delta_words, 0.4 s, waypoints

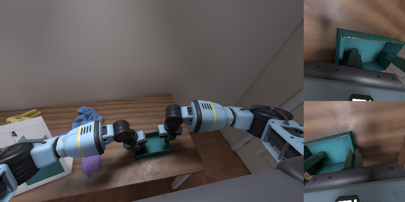R 84 538 268, -3 100 -1, 98 4 19, 6. L -45 572 244, 40 91 8, 90 -41 17, 0. Base. Camera 586, 0 68 74, 100 0 0

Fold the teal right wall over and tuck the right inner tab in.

R down 7 away 1 tipaway 1 tipright 4 close 6 L left 1 down 14 near 1 tipleft 1 B500500500
